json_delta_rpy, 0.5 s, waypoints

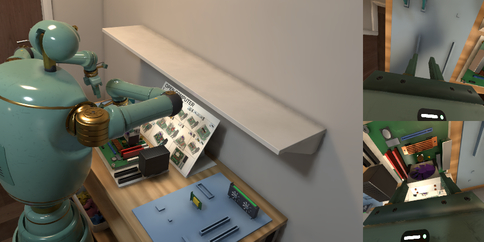R 415 -9 146, 25 -8 -96, 29 96 0, 79. L 484 315 146, 20 -4 -98, -23 -97 0, 29. Base. Camera -404 -942 964, 68 51 -53, 66 -75 11

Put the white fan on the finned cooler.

{"right": {"position": {"x": -1.1, "y": -0.2, "z": -6.4}, "rotation": {"roll": 0.0, "pitch": -0.1, "yaw": 0.1}, "grip": 0.63}, "left": {"position": {"x": 0.1, "y": 0.1, "z": 0.0}}}
